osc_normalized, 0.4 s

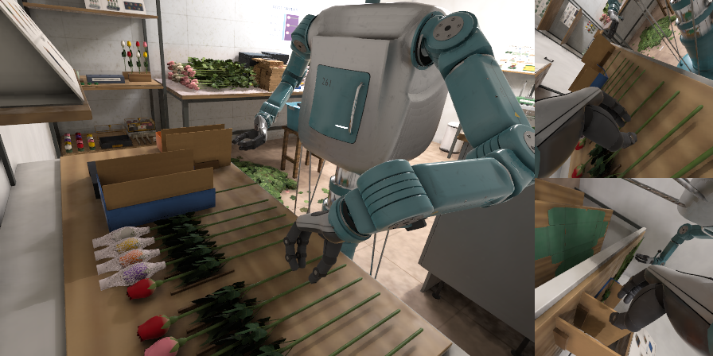R 318 -225 889, 97 0 -26, -1 100 -4, 29, tips 15 24 124, 21 68 125, 4 69 125. L 479 331 866, 14 0 -99, 0 100 0, 22, tips 14 -29 124, 21 -65 125, 4 -65 125. Base. Camera 767 604 1219, -51 -74 -43, -84 54 7

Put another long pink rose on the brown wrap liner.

[0.000, 0.000, 0.000, 0.000, 0.000, 0.000, 0.40, 0.000, 0.000, 0.000, 0.000, 0.000, 0.000, 0.000, 0.000, 0.000, 0.004, 0.001, -0.016, -0.001, 0.000, -0.007, 0.54, 0.000, 0.000, 0.000, 0.000, 0.000, 0.000, 0.000, 0.000, 0.000, 0.000, 0.000, 0.000]
